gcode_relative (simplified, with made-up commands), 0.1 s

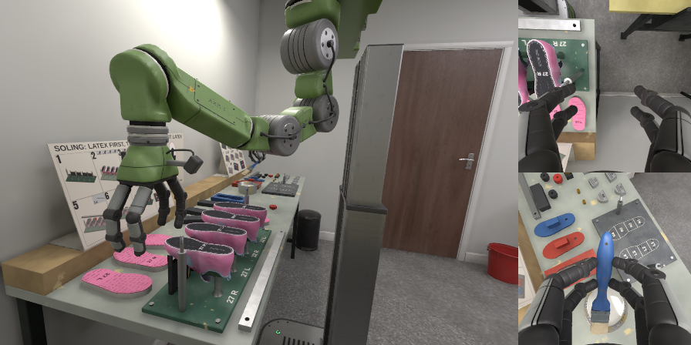R 414 -665 1007, -21 -45 -87, -90 43 0, 17, tips 19 -16 146, 18 17 146, -18 12 146, -18 -18 145. L 298 538 1035, 0 0 -100, 0 100 0, 84, tips 18 50 146, 18 -50 146, -18 -51 146, -18 50 146. Base. Camera 35 865 1219, 23 -95 -18, -97 -25 5

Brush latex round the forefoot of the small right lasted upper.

T1 G91 G1 X-0.1 Y1.2 Z-11.9 A0.4 B0.4 C1.0 S2.0
